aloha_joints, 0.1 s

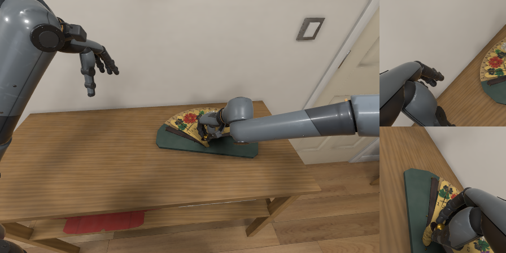R joints 94 49 -112 106 56 -23 52, 584 9 80, 2 0 -100, 65 76 1, 11, tips 21 34 125, 25 62 124, 6 59 124, -13 40 67. L joints 30 62 7 127 63 -106 37, 516 319 345, 0 0 -100, -100 0 0, 96, tips 17 13 122, 29 -106 123, 6 -107 125, -18 -107 121. Torso joints 651. Base. Head 8 45. Camera 131 12 588, 70 10 -71, 14 -99 0
[0.522, 1.082, 0.116, 2.214, 1.098, -1.850, 0.653, 1.00, 0.017, 0.013, 0.122, 0.029, -0.106, 0.123, 0.006, -0.107, 0.125, -0.018, -0.107, 0.121, 1.645, 0.854, -1.950, 1.843, 0.983, -0.396, 0.908, 0.11, 0.021, 0.034, 0.125, 0.025, 0.062, 0.124, 0.006, 0.059, 0.124, -0.013, 0.040, 0.067, 0.651, 0.000, 0.000, 0.000, 0.145, 0.791]

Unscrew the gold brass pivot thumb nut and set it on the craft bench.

[0.538, 1.086, 0.116, 2.206, 1.107, -1.858, 0.653, 1.00, 0.017, 0.013, 0.122, 0.029, -0.106, 0.123, 0.006, -0.107, 0.125, -0.018, -0.107, 0.121, 1.786, 0.806, -2.087, 1.818, 1.233, -0.238, 0.673, 0.00, 0.020, 0.044, 0.122, 0.024, 0.057, 0.123, 0.006, 0.054, 0.122, -0.013, 0.041, 0.066, 0.647, 0.000, 0.000, 0.000, 0.145, 0.791]
